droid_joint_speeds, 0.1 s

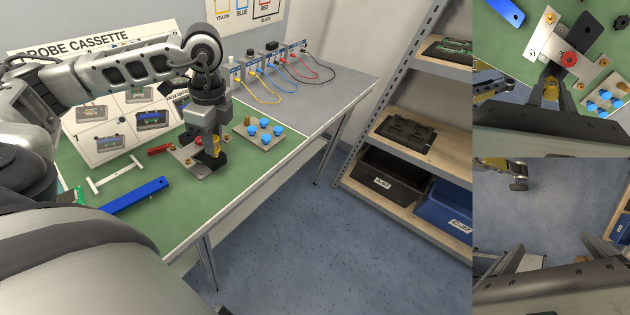R joints -5 122 7 114 -59 78 -79, 351 -370 206, 0 0 -100, 97 24 0, 110. L joints 59 70 -53 122 -94 101 149, 359 301 102, 0 0 -100, 98 20 0, 27. Torso joints 401. Base. Head 36 46. Camera 105 48 425, 56 41 -72, 59 -80 0

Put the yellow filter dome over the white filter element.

[0.00, 0.00, 0.00, 0.00, 0.00, 0.00, 0.00, 0.00, -0.11, 0.01, -0.06, -0.01, -0.11, -0.12, -0.03, 1.00, 0.000, 0.000, 0.000, 0.00, 0.00, 0.00]
